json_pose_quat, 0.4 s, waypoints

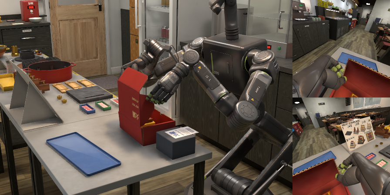R 575 -105 964, 46 50 -73, 71 -70 -4, 9, tips 18 34 125, 21 62 128, 6 55 124, -12 53 121, -27 51 109. L 578 104 965, 45 -51 -73, -73 -68 3, 9, tips 16 -34 124, 18 -62 126, 3 -54 125, -13 -53 121, -28 -53 109. Base. Camera 1339 1355 1443, -48 -82 -31, -86 51 -1
{"right": {"position": [0.575, -0.105, 0.964], "rotation": [0.157, -0.861, -0.352, -0.331], "gripper": 0.009, "thumb": [0.018, 0.034, 0.125], "index": [0.021, 0.062, 0.128], "middle": [0.006, 0.055, 0.124], "ring": [-0.012, 0.053, 0.121], "little": [-0.027, 0.051, 0.109]}, "left": {"position": [0.578, 0.104, 0.965], "rotation": [0.160, 0.856, -0.364, 0.330], "gripper": 0.009, "thumb": [0.016, -0.034, 0.124], "index": [0.018, -0.062, 0.126], "middle": [0.003, -0.054, 0.125], "ring": [-0.013, -0.053, 0.121], "little": [-0.028, -0.053, 0.109]}, "base": [0.000, 0.000, 0.000]}

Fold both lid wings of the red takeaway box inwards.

{"right": {"position": [0.569, -0.095, 0.964], "rotation": [0.217, -0.788, -0.491, -0.302], "gripper": 0.052, "thumb": [0.013, 0.010, 0.122], "index": [0.021, 0.084, 0.121], "middle": [0.005, 0.075, 0.125], "ring": [-0.012, 0.075, 0.122], "little": [-0.028, 0.075, 0.110]}, "left": {"position": [0.573, 0.097, 0.963], "rotation": [0.224, 0.779, -0.503, 0.299], "gripper": 0.050, "thumb": [0.014, -0.011, 0.123], "index": [0.021, -0.081, 0.123], "middle": [0.004, -0.075, 0.125], "ring": [-0.013, -0.074, 0.122], "little": [-0.028, -0.077, 0.109]}}
